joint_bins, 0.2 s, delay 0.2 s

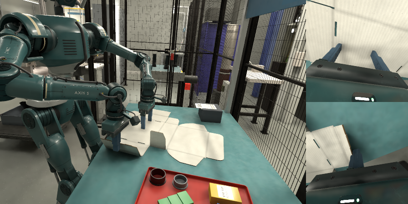R joints 64 48 -82 96 72 -80 48, 460 -239 53, 0 0 -100, 0 -100 0, 0. L joints 67 22 -93 84 70 -77 66, 460 70 15, 1 0 -100, 1 -100 0, 90. Torso joints 435. Base. Camera 760 -748 442, -30 89 -34, 94 33 5

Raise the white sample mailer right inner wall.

137 109 129 129 132 116 146 1 128 128 128 128 128 128 128 209 128 128 128 128
